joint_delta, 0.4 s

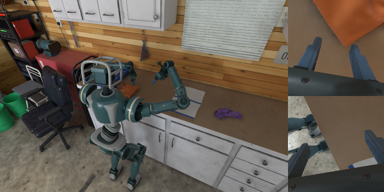R joints 100 61 -64 105 122 -96 -18, 403 -213 254, 6 49 -87, 96 -27 -8, 94. L joints 105 25 -90 101 95 -93 28, 454 64 131, 17 3 -99, 73 67 14, 49. Torso joints 358. Base. Camera -599 -661 984, 67 39 -63, 47 -88 -5

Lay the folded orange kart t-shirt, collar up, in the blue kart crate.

R502492484546483539612494 L498477493453493487306497 T499 B500500500
